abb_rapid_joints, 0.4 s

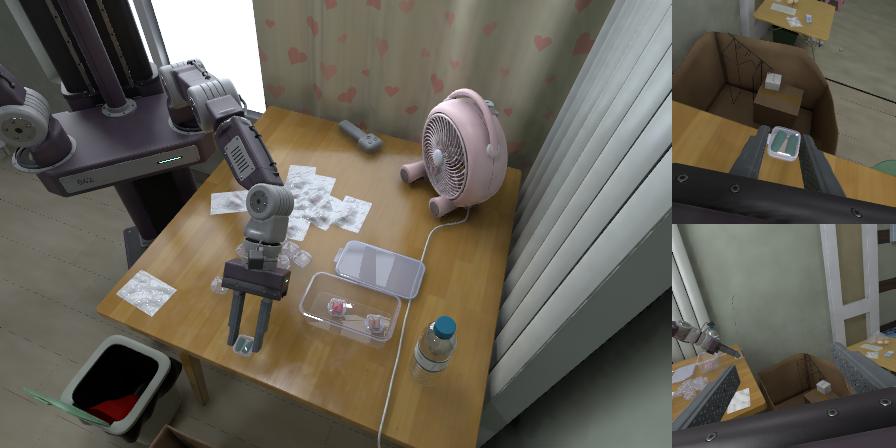R joints 94 15 136 64 99 24, 284 -344 254, 92 38 -7, 39 -92 3, 110. L joints 7 63 47 46 45 -71, 720 137 70, 56 -44 -71, -62 -79 0, 37. Torso joints 494. Camera 1088 149 810, -58 26 -77, 39 92 2
T_ROB_R: MoveAbsJ [94.0,15.2,136.2,64.5,98.8,23.8], vmax, fine, tool0;
T_ROB_R: g_MoveTo 110.0;
T_ROB_L: MoveAbsJ [7.2,63.2,46.9,45.6,44.8,-71.4], vmax, fine, tool0;
T_ROB_L: g_MoveTo 37.2;
Set_torso [494.1];

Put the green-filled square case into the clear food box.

T_ROB_L: MoveAbsJ [5.8,58.2,47.3,25.6,43.8,-39.8], vmax, fine, tool0;
T_ROB_L: g_MoveTo 27.0;
